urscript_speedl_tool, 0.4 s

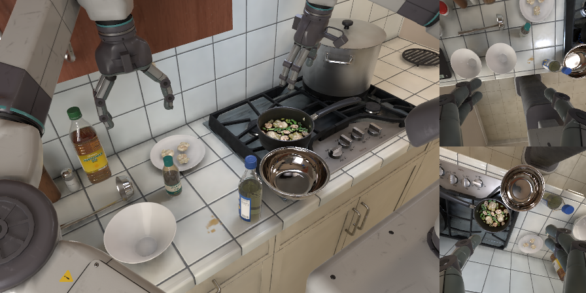R 180 415 750, -12 98 13, -61 3 -79, 102, tips 0 -60 146, 12 60 147, -12 60 147. L -175 360 527, 0 100 0, 93 0 38, 100, tips 0 60 146, 12 -57 147, -12 -57 147. Camera 1724, -3 66 75, 100 5 0

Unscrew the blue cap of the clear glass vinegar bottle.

speedl(in_tool([0.035, 0.154, 0.071, 0.22, -0.54, -1.12]), a=5) # right
rq_move(55) # right
set_thumb([0.000, -0.002, 0.002]) # right
set_index([0.000, -0.008, 0.000]) # right
set_middle([0.000, -0.008, 0.000]) # right
speedl(in_tool([0.001, 0.022, 0.028, 0.01, -0.01, 0.63]), a=5) # left
rq_move(106) # left
set_thumb([0.000, -0.022, 0.000]) # left
set_index([0.000, 0.033, 0.000]) # left
set_middle([0.000, 0.033, 0.000]) # left
